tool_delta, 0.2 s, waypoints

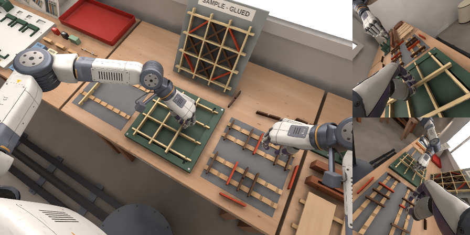R 247 602 191, 0 100 0, -86 0 51, 7, tips 15 31 124, 16 62 125, 6 44 74, -10 40 66, -21 39 59. L -11 700 326, 4 100 -5, -86 6 51, 1, tips 15 -38 124, 23 -54 126, 6 -54 125, -10 -40 61, -20 -39 55. Camera 740, -5 89 45, 100 5 0

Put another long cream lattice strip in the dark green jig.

R500500500500500500501t500500501i500500500m500500500r500500500l500500500 L500500505500500500499t503480492i498511495m499510495r500500500l500499501
